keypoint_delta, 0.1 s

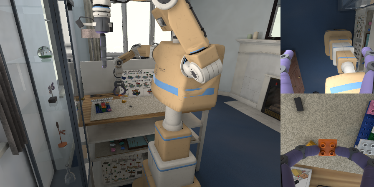R -190 534 1360, 0 100 0, -91 0 -40, 25, tips 0 -21 130, 0 21 131. L -138 95 604, -4 100 -1, -24 0 97, 126, tips 0 75 146, 0 -74 147. Base. Camera 641, 0 35 94, 100 1 0

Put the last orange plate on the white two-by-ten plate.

R452489467487500492512500505t500504498i500492497 L500500500500500500501500500 B500500500
